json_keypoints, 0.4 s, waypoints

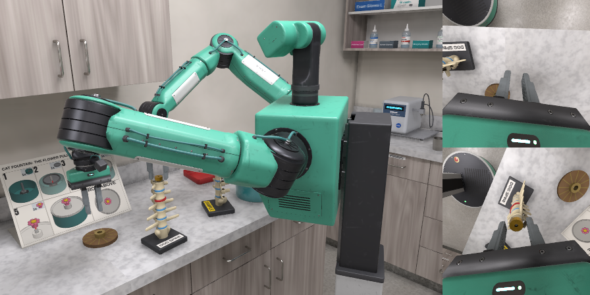R 518 35 248, 0 -1 -100, 97 25 0, 39. L 610 248 212, -7 5 -100, 57 82 0, 22. Base. Camera -117 1036 679, 36 -89 -28, -93 -37 -3
{"right": {"points": [518.4, 36.1, 367.7, 489.7, 28.0, 247.9, 546.5, 42.7, 247.6]}, "left": {"points": [618.5, 242.3, 331.5, 622.1, 265.6, 211.9, 598.0, 231.0, 211.9]}, "base": [0.0, 0.0, 0.000]}

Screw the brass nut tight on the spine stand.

{"right": {"points": [518.9, 37.1, 368.3, 496.7, 15.8, 248.6, 539.2, 56.3, 247.9]}, "left": {"points": [619.2, 243.1, 331.1, 622.3, 266.1, 211.5, 598.4, 231.4, 211.7]}, "base": [-0.1, -0.2, 0.000]}
